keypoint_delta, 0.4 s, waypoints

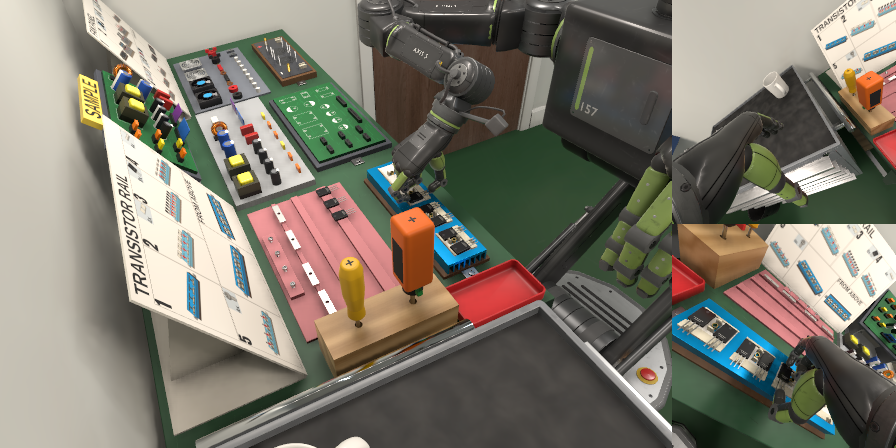R 95 599 707, 0 100 0, -90 0 -43, 24, tips 17 20 106, 16 74 107, 7 44 65, -10 42 58, -21 41 52. L 244 307 293, 0 100 0, 87 0 49, 96, tips 15 12 123, 21 -106 124, 4 -106 125, -13 -107 122, -28 -104 102. Base. Camera 1431, -7 68 73, 100 10 0

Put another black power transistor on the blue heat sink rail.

R500500500504500503496500499t499497501i500503500m500500500r499500500l500500500 L500500500 B500500500
